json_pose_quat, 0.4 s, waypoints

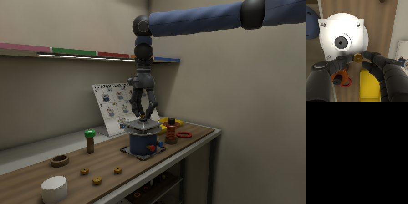R 919 -242 159, 0 0 -100, 100 -6 0, 27, tips 0 -26 177, 15 24 178, -15 24 178. Base. Camera 369 310 344, 66 -73 -17, -74 -67 1
{"arm": {"position": [0.919, -0.242, 0.159], "rotation": [0.000, -0.726, -0.687, 0.000], "gripper": 0.027, "thumb": [0.000, -0.026, 0.177], "index": [0.015, 0.024, 0.178], "middle": [-0.015, 0.024, 0.178]}, "base": [0.000, 0.000, 0.000]}

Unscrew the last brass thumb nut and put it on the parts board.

{"arm": {"position": [0.919, -0.242, 0.157], "rotation": [0.000, -0.789, -0.614, 0.000], "gripper": 0.028}}
